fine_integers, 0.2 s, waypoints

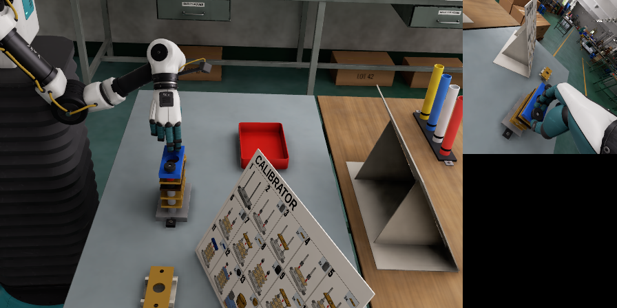R 455 -300 965, 0 0 -100, 2 -100 0, 23, tips 15 26 124, 24 64 126, 6 65 125, -10 41 66, -21 39 59. Base. Camera 498 -1347 1683, 8 81 -58, 100 -8 3
45498,-29987,96497,31412,265,33,2307,1547,2636,12446,2393,6382,12564,606,6505,12499,-985,4057,6569,-2115,3896,5933,0,0,0

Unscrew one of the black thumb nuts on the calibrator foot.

45514,-30003,96547,31398,425,12,598,1639,4226,12045,2295,5523,12288,608,5775,12237,-985,4057,6369,-2115,3896,5733,0,1,6
